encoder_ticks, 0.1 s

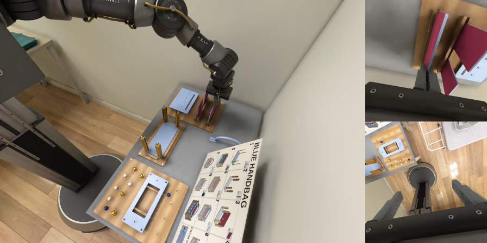R joints 136 27 -95 137 -68 40 -154, 336 -154 516, 0 0 -100, 0 -100 0, 110. L joints 77 45 -126 43 -54 10 15, 527 649 99, -3 24 -97, -99 -12 0, 4. Torso joints 859. Camera 676 56 735, -29 50 -82, 85 53 2
3599,2354,969,3603,1271,2498,294,110,2925,2562,618,2540,1436,2166,2223,4,859

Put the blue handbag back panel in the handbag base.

3599,2354,969,3603,1271,2498,294,110,2927,2564,618,2543,1435,2164,2223,0,859
